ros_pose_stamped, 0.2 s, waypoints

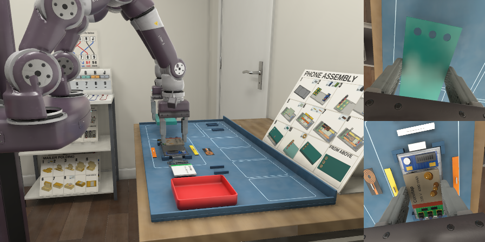R 414 -20 56, 0 0 -100, -100 1 0, 57. L 415 227 77, 0 0 -100, 100 -1 0, 75. Base. Camera 274 -927 324, 18 96 -22, 98 -18 -1
right_pose: {position: {x: 0.4136, y: -0.0198, z: 0.0557}, orientation: {x: -0.705, y: 0.709, z: 0.000, w: 0.001}}
right_gripper: {position: 0.0573}
left_pose: {position: {x: 0.4152, y: 0.2272, z: 0.0767}, orientation: {x: -0.712, y: -0.702, z: 0.001, w: 0.002}}
left_gripper: {position: 0.0752}
base: {forward: 0.0000, left: 0.0000, turn_left: 0.000}

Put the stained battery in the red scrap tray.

right_pose: {position: {x: 0.4162, y: -0.0662, z: 0.0610}, orientation: {x: -0.705, y: 0.709, z: -0.002, w: 0.002}}
right_gripper: {position: 0.0514}
left_pose: {position: {x: 0.4157, y: 0.2275, z: 0.0766}, orientation: {x: -0.708, y: -0.706, z: -0.003, w: 0.003}}
left_gripper: {position: 0.0652}
base: {forward: 0.0001, left: 0.0000, turn_left: 0.000}
